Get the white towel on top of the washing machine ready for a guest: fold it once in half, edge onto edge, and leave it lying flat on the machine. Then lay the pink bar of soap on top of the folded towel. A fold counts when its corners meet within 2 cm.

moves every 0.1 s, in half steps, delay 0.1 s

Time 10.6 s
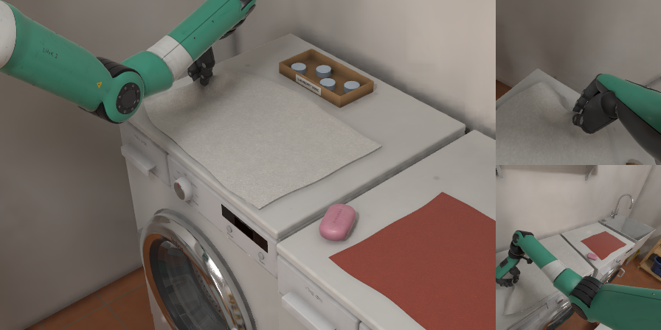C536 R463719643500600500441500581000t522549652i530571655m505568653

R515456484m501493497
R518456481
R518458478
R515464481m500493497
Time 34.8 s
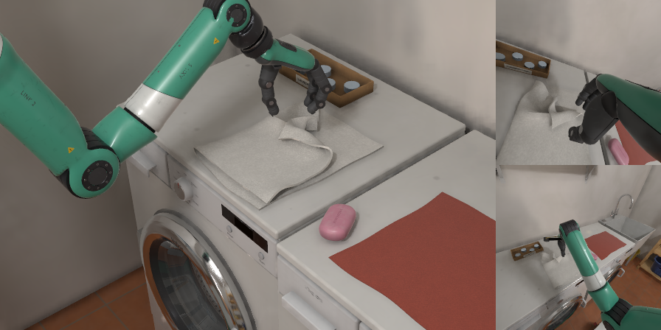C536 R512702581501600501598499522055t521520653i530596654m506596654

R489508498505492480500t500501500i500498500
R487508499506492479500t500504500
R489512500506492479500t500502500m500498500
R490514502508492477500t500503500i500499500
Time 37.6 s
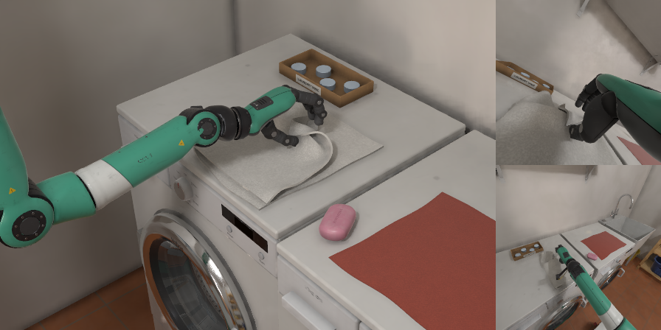C536 R518721588556577530568436535046t521525653i530591654m506591655

Rt500501500
hold
Rm500498500
R500498500t500502500m500499500
R500496500t501508499i500496500m500497500
R499494501t500503500i500497500m500496500
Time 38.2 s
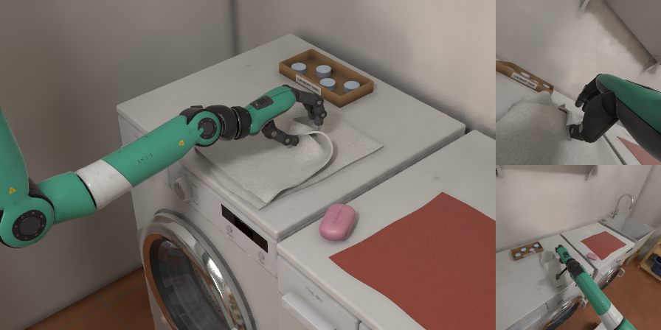C536 R518721588556577530568436535044t521526653i530591654m506590654

R499494501t500504500i500495500m500495500
R497494500t500502500i500496500m500495500
Rt500505500i500495500m500495500
R497498497t500509500i500491500m500495500
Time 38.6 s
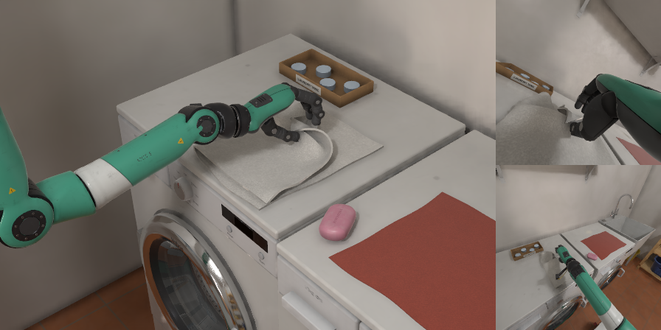C536 R517720588556577530568436535033t522531653i530585654m506583655

R496500496t500509500i500495500m500494500
R493502496t500509500i500492500m500495500
R494502497t500503500i500496500m500495500
R494504497t499503500i500496500m500495500
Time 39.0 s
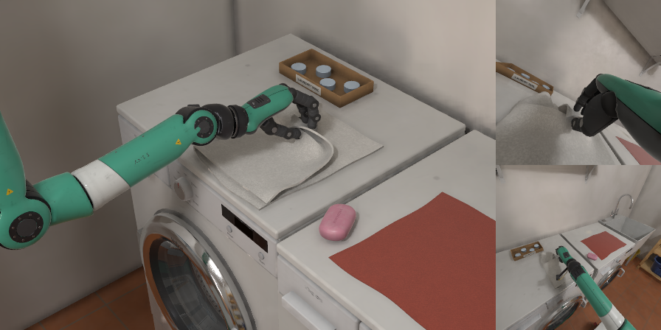C536 R516720587556577530569436535014t522542653i530576655m506577655

R494506497t499503500i500495500m500495500
R494504497m500495500
Rt500504500i500495500m500495500
Rt500504500i500495500m500495500
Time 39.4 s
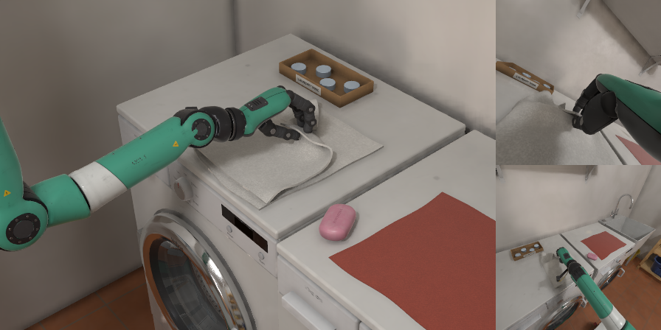C536 R515721586557577530568436535006t521545653i530571655m506570655

Rt500504500i500495500m500494500
Rt500505500i500494500m500494500
Rt500506499i500493499m500493499
Rm500497498
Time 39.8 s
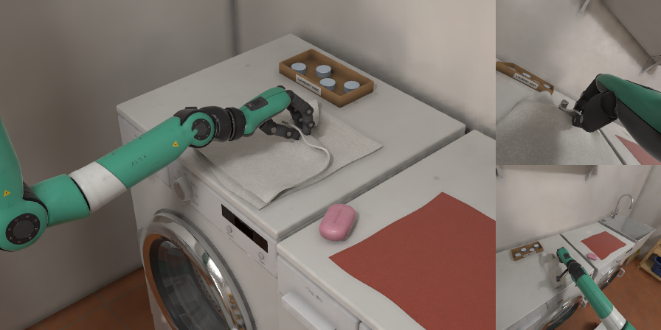C536 R515721586557577530568436535000t521546654i530567656m506565656

Rt501519494i499487495m500493496
Rt503530489i499480492m501489495
Rt503534486i499478490m501488494
hold
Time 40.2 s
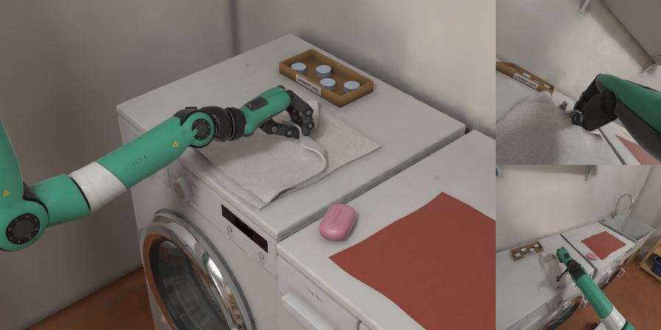C536 R515721586557577530568436535000t523548654i531565655m506563655

Ri498478490m501489494
hold
hold
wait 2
R500490506497502503500
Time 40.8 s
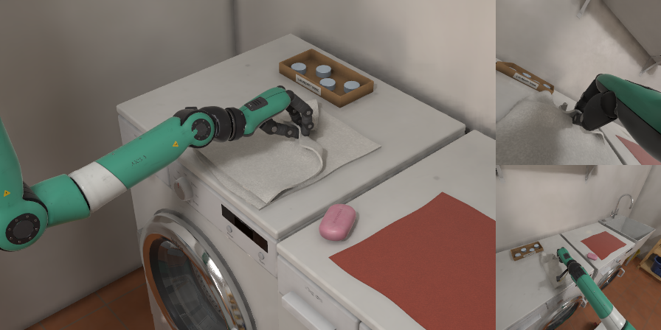C536 R515721586557577530568436535000t522549654i529565655m506563654

R502476510496506507500
R502460518495510511500
R505452524493514516500
R507452531492516517500
